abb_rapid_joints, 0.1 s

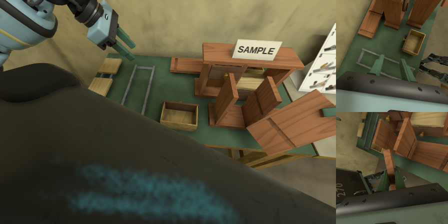R joints 71 49 -29 103 -74 98 -3, 455 -233 270, -3 66 -75, 77 -46 -44, 16. L joints 59 77 -20 126 -84 83 -17, 415 324 281, 39 -37 -85, -84 -52 -16, 44. Torso joints 479. Base. Head 28 58. Camera 123 32 535, 47 25 -85, 47 -88 0
T_ROB_R: MoveAbsJ [70.8,49.3,-28.5,102.6,-74.2,98.2,-3.2], vmax, fine, tool0;
T_ROB_R: g_MoveTo 15.6;
T_ROB_L: MoveAbsJ [59.3,76.5,-19.9,125.8,-84.4,82.6,-16.5], vmax, fine, tool0;
T_ROB_L: g_MoveTo 43.6;
Set_torso [478.6];
Set_base [0.0,0.0,0.0];
Set_head [28.0,58.0];

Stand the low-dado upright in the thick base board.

T_ROB_R: MoveAbsJ [72.5,50.9,-30.3,96.3,-79.1,99.1,-3.0], vmax, fine, tool0;
T_ROB_R: g_MoveTo 1.4;
T_ROB_L: MoveAbsJ [60.8,80.7,-19.6,125.5,-91.2,85.0,-16.8], vmax, fine, tool0;
Set_base [-0.1,0.0,0.0];
Set_head [28.2,58.0];
